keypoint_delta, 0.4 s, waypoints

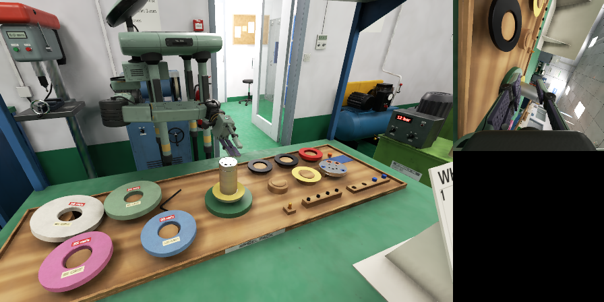R 27 313 632, 38 32 -87, 38 -91 -17, 29. Base. Camera 418, -1 45 89, 100 1 0

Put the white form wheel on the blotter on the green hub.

R364504463 B500500500
